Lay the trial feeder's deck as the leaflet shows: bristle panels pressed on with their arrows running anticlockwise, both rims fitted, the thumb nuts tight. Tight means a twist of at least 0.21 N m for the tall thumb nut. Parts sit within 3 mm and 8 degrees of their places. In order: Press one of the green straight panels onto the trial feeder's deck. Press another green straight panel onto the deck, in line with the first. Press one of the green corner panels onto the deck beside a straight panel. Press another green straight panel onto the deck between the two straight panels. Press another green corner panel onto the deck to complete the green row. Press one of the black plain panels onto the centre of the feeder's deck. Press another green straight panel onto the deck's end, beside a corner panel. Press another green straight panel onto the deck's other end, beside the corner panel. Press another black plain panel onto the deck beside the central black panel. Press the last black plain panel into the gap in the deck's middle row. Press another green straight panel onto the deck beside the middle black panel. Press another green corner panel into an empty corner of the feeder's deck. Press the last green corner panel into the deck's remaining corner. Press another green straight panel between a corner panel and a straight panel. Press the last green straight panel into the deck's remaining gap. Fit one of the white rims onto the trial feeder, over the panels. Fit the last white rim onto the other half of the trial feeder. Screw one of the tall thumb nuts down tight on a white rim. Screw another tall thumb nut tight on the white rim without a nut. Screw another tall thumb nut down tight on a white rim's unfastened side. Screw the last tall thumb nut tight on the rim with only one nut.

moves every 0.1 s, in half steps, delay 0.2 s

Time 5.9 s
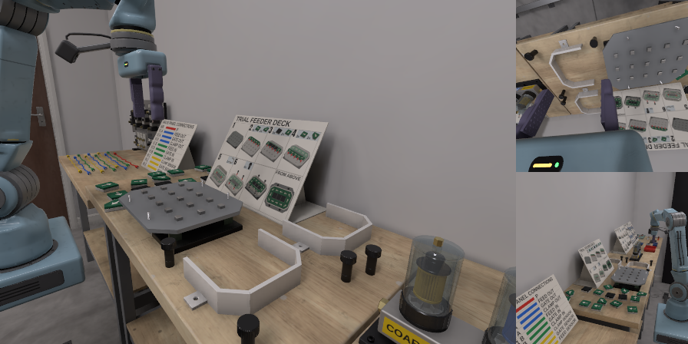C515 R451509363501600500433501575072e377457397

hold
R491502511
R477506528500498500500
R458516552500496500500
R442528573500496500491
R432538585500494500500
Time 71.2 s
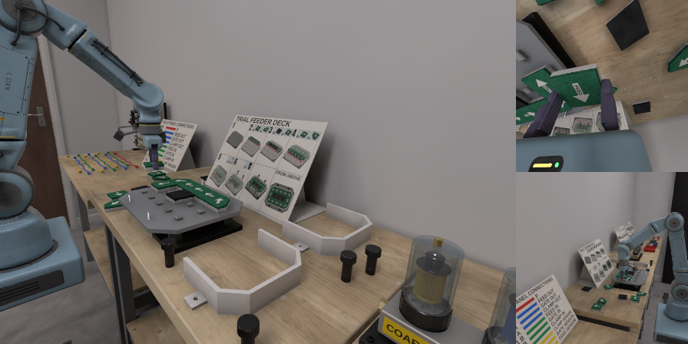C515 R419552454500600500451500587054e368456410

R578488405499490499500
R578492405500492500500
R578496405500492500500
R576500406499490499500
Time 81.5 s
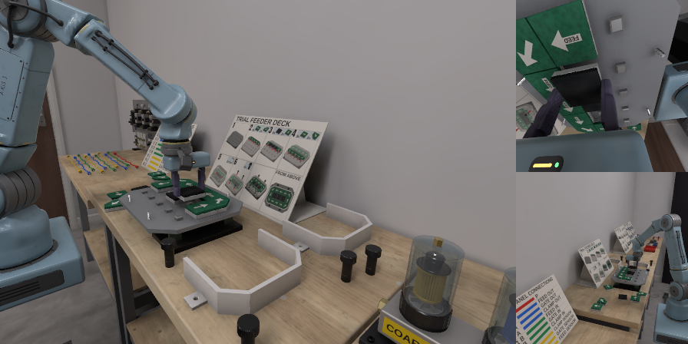C515 R456557397501600498424500435054e388460395

R500516503
R501510501
R500504500
R500502500500500500510
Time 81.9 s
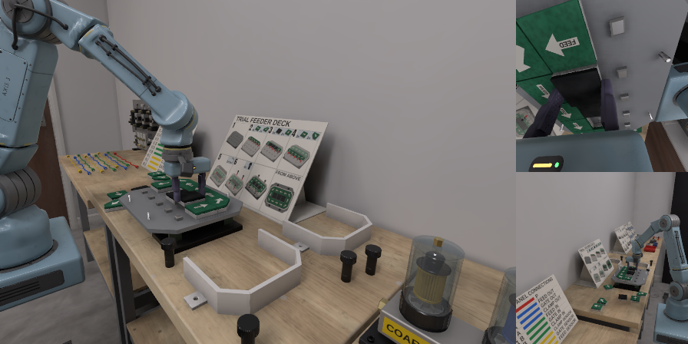C515 R456560397500600498424499435054e390461395

R500500500500500500506
hold
hold
hold
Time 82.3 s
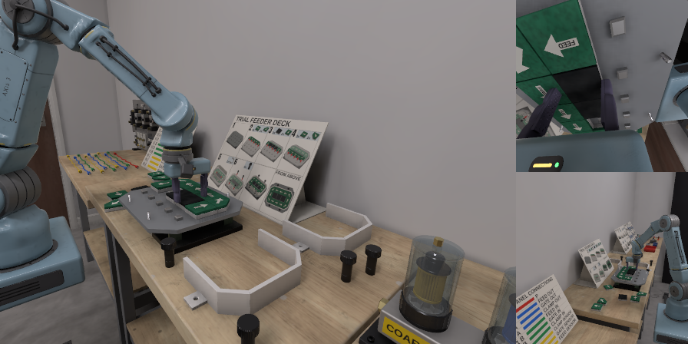C515 R456561397500600498424499435060e390462395

R499496499
R497492497
R499488499
R501488501500500500460
R513494513
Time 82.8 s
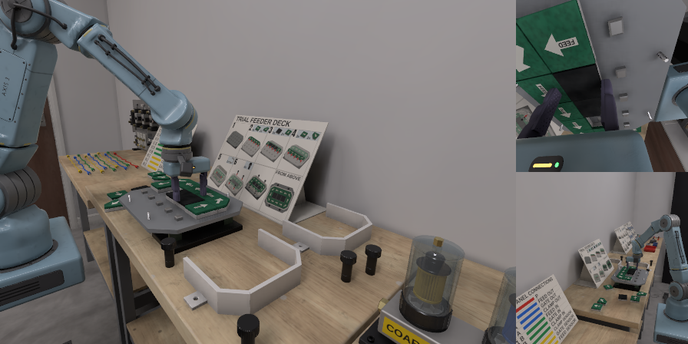C515 R455559397500600498424499435060e389461395

R522500523
R518506519
R507510507
R500518500e510504507
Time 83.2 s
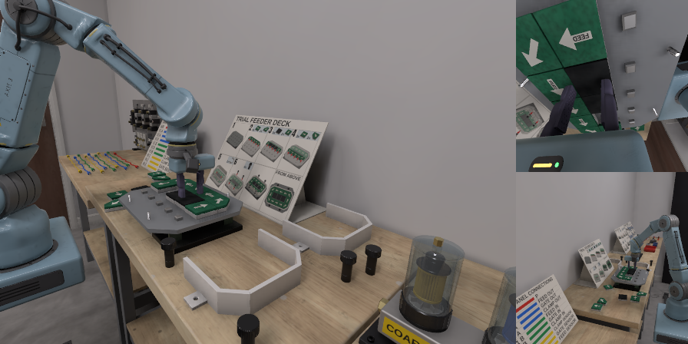C515 R458559400500600498424499435030e391462396

R500526500
R500526500
R500530500
R499532499
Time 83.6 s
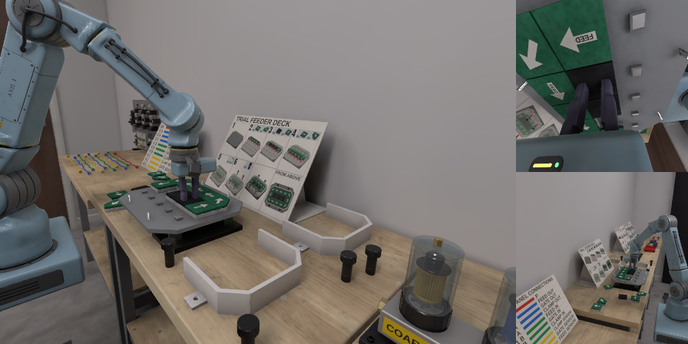C515 R459561400501600499424500435019e393462397

R500528500
R500506500
R500486500
R500482500
